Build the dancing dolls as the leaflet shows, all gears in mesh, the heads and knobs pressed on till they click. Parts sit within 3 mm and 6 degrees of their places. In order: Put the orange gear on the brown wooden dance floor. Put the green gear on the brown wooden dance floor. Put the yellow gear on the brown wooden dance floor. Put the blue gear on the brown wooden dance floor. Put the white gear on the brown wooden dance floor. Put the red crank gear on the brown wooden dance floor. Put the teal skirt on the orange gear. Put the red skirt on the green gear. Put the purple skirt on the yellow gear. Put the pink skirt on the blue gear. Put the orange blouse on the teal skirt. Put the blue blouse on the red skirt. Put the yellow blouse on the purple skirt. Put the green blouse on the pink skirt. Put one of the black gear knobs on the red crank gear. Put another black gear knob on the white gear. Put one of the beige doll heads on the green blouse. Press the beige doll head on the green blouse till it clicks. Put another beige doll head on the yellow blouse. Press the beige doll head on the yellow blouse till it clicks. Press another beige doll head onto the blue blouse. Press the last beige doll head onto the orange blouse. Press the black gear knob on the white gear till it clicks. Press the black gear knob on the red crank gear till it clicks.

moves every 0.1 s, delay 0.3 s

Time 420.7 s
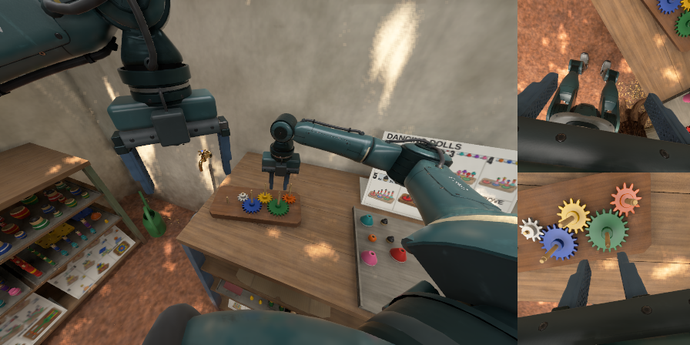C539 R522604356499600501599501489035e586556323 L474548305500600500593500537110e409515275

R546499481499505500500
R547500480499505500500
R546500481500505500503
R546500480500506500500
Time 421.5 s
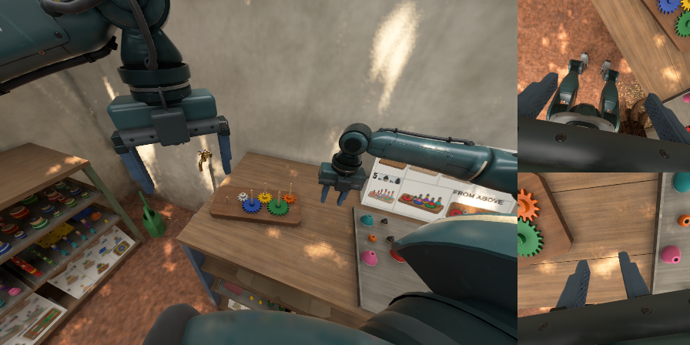C539 R564604338499600500596501472038e621543289 L474548305500600500593500537110e409515275

R542503472500505500500
R541505470500505500500
R540507469499505500500e503481453
R537507468499505500500
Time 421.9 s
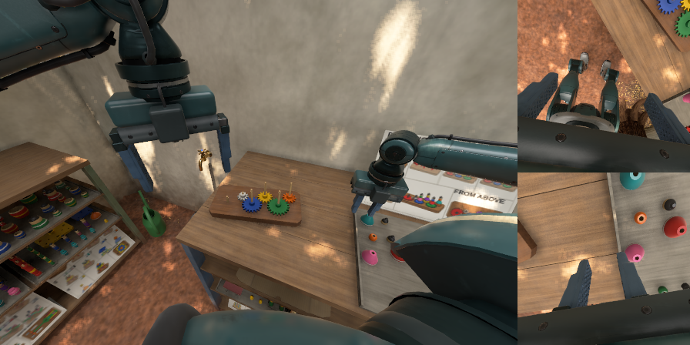C539 R580604329500600500594500466034e627536274 L474547305500600500593500538110e409515274

R535507466500505500500
R534507465500505500500e494485456
R535508465500504499500
R537510467500504499500
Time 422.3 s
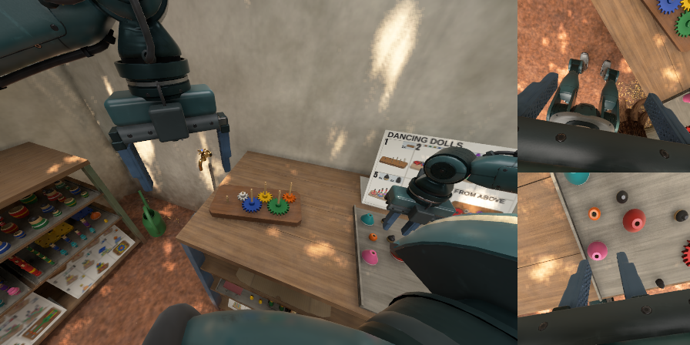C539 R597606315499600500591500459034e628527254 L474547305500600500593500537110e409514274

R537511467499504500500e490493467
R537511466499504500500 L500500500
R536511466500503500500
R534510468500503500500
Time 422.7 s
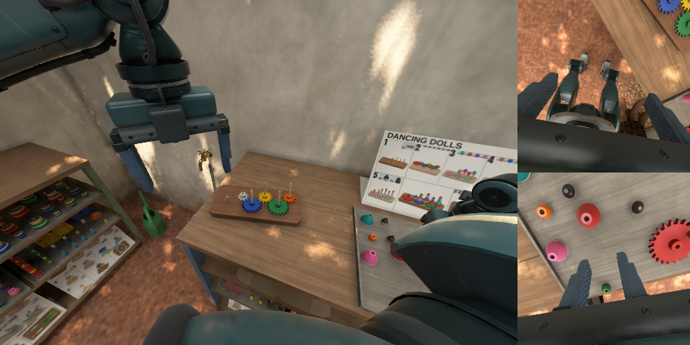C539 R614611298500600500588500453034e623521232 L474547305500600500593500537110e409515275

R531510471
R526514475e495496492
R519518480e499491505
R513521487e503491515
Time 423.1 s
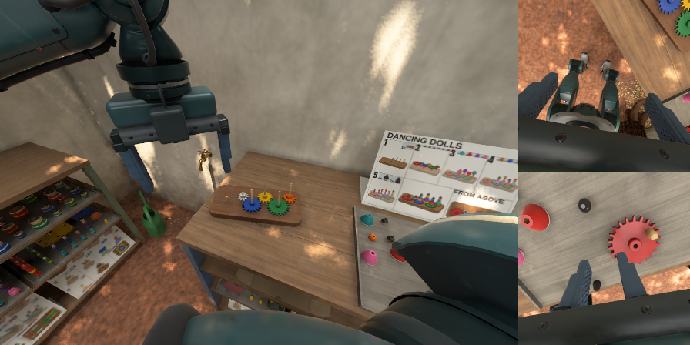C539 R628616284499600500586501449034e619520222 L474547305500600500593500537110e409515275

R508523493e506494520
R504521497e507497521
R501518499
R499516500
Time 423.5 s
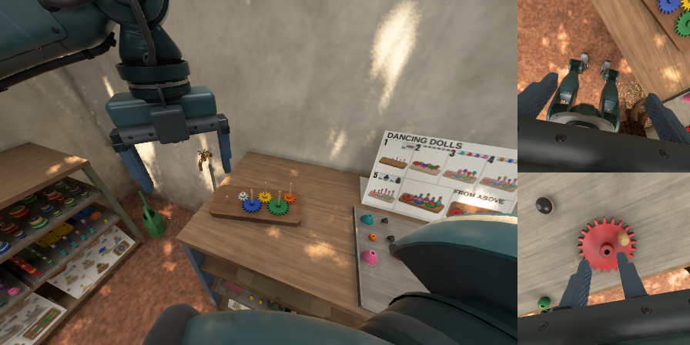C539 R634625278499600500586500449034e620517227 L474547305500600500593500537110e409515275

R499520500
R500512502
R499505501
hold
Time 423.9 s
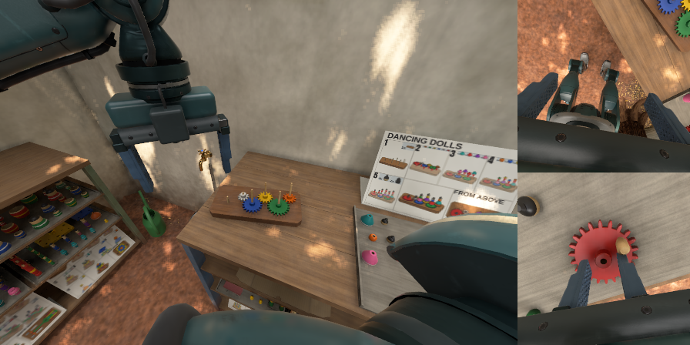C539 R635631277500600500586500449034e622517231 L474547305500600500593500537110e409515275

hold
R501501501500500500494
hold
R500500500500500500494
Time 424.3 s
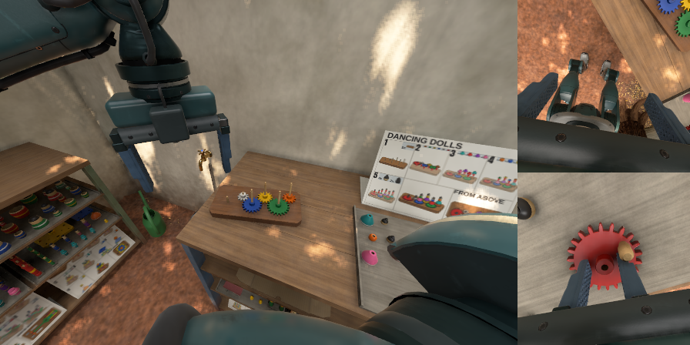C539 R634634278500600500586500449034e623519233 L474547305500600500593500537110e409515275

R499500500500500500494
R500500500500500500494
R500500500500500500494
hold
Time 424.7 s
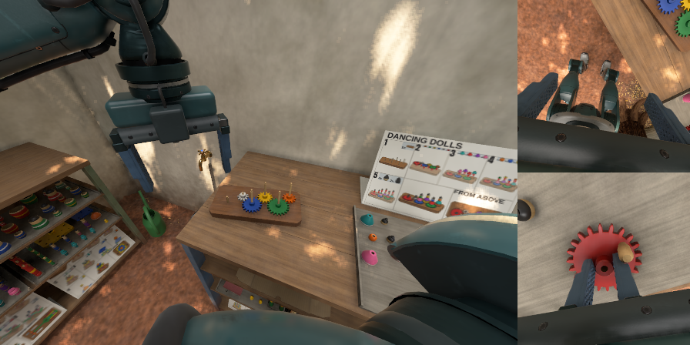C539 R634634278500600500586500449022e623519233 L474547305500600500593500537110e409515275

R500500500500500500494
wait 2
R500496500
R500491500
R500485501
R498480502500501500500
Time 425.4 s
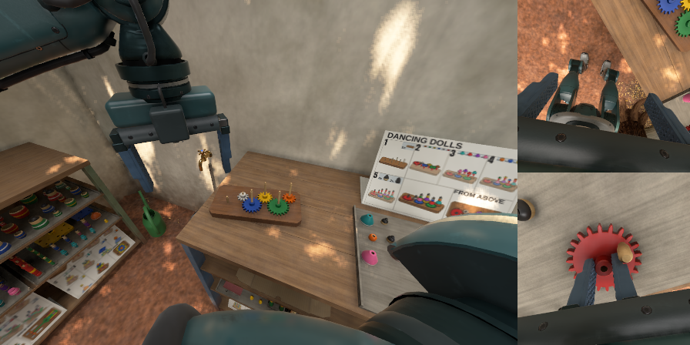C539 R634634278500600500586500449021e623519233 L474547305500600500593500537110e409515275

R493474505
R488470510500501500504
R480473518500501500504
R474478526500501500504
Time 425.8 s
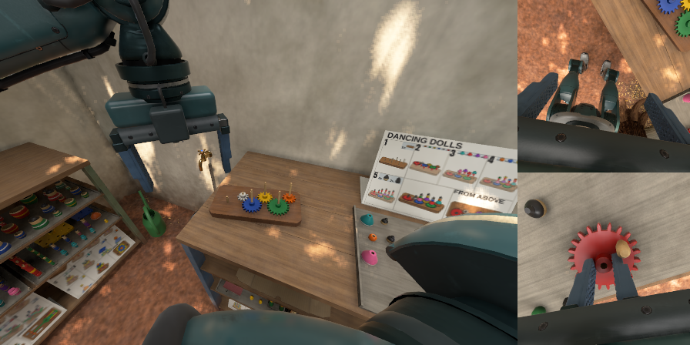C539 R633625279500600500586500449020e620514230 L474547305500600500593500537110e409515275

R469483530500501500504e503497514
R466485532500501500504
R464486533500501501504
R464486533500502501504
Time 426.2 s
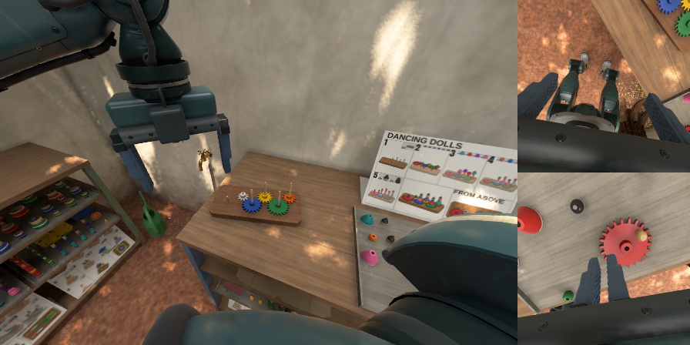C539 R623615289500600500585499447008e619510233 L474547305500600500593500537110e409515275

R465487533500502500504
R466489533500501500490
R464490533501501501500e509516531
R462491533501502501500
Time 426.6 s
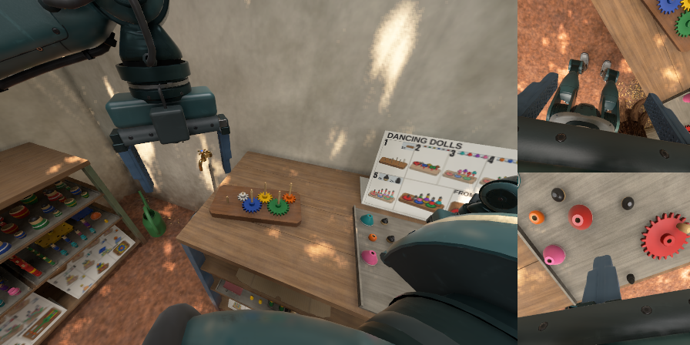C539 R610609302500600499584500445000e621510241 L474547305500600500593500537110e409515275

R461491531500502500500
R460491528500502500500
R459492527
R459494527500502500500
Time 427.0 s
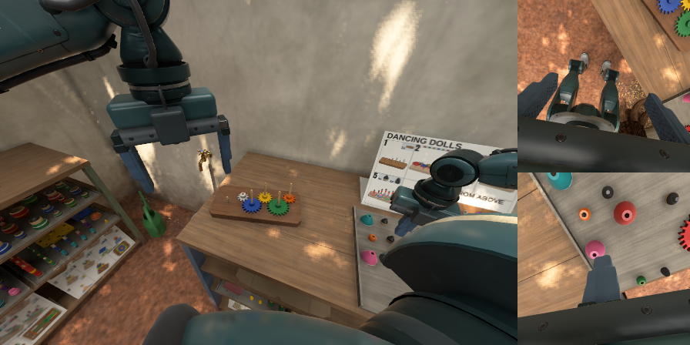C539 R592605318500600499582500443000e626518259 L474548305500600500593500537110e409515275

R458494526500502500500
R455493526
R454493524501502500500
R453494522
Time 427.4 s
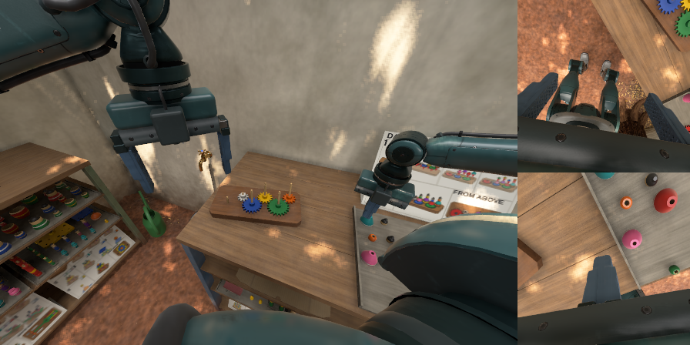C539 R574601329500600499581499441000e626532277 L474548305500600500593500537110e409515275

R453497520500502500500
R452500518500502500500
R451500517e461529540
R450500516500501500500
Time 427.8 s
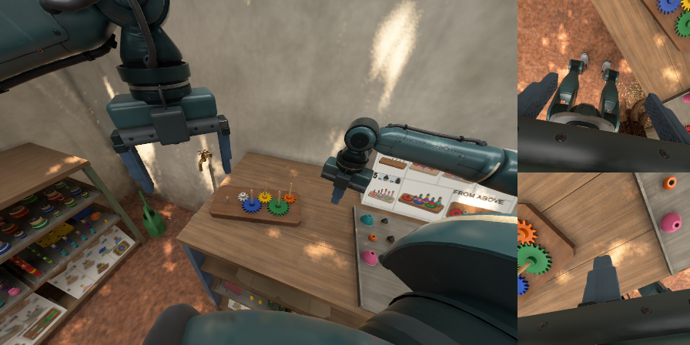C539 R557599338500600500579500439000e620547292 L474548305500600500593500537110e409515275

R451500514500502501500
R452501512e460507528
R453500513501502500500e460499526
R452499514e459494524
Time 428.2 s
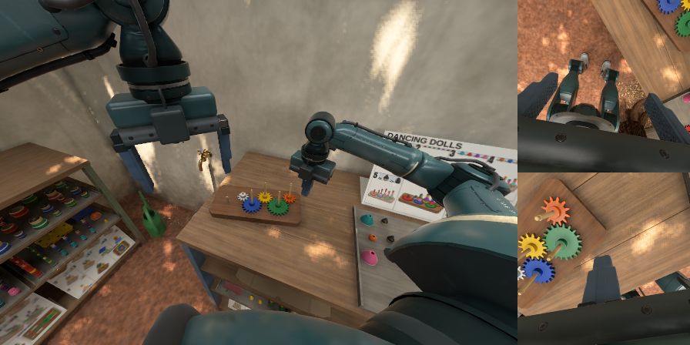C539 R536599346500600499578499437000e603560310 L474547305500600500593500537110e409515275

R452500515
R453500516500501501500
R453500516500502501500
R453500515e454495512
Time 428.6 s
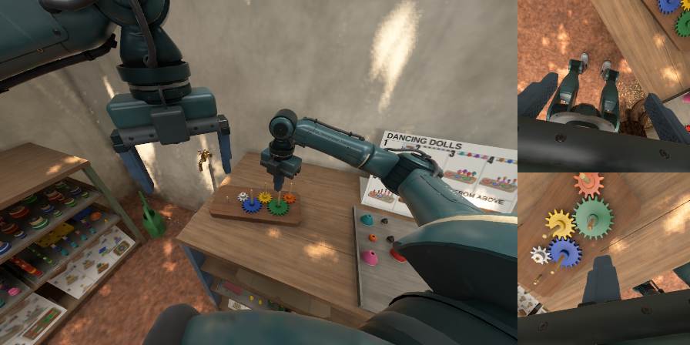C539 R513599353500600500576499435000e580561324 L474548305500600500593500537110e409515275

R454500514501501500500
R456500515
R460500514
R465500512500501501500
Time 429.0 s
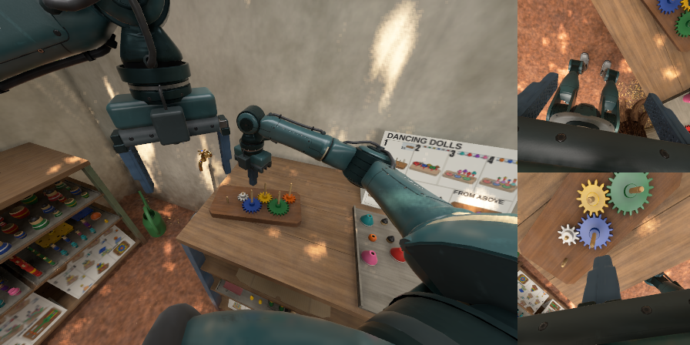C539 R493599359500600499574499433000e560560330 L474547305500600500593500537110e409515275

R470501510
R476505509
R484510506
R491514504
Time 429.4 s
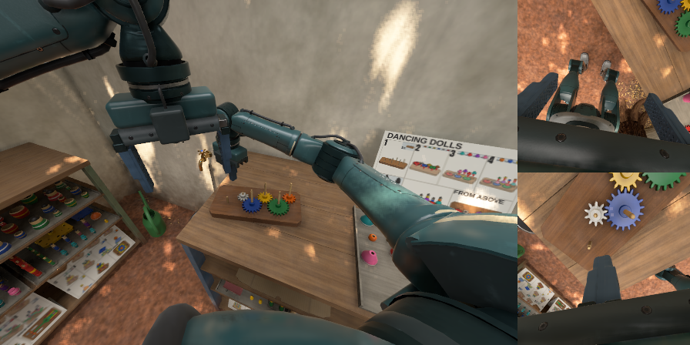C539 R479599364500600499574499432000e546558331 L474547305500600500593500537110e409515275

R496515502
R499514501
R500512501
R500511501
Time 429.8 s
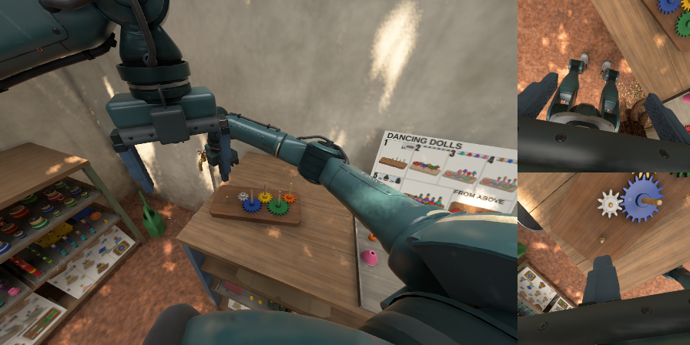C539 R473604367500600499574500433000e537558329 L474547305500600500593500537110e409515275

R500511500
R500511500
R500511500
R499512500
